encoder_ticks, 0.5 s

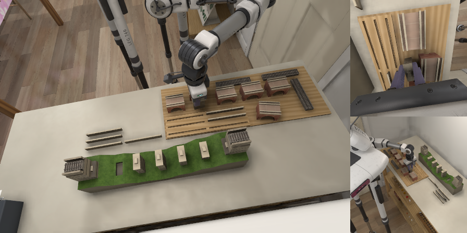R joints -52 94 85 130 84 91 29, 595 -87 59, 1 0 -100, -95 31 -1, 22. Torso joints 581. Base. Camera 932 -302 670, -46 16 -87, 52 85 -12
1461,3122,3014,3532,3002,3084,2378,22,581,0,0,2048

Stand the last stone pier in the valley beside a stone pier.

1499,3176,2933,3491,2911,3119,2320,17,581,0,0,2048
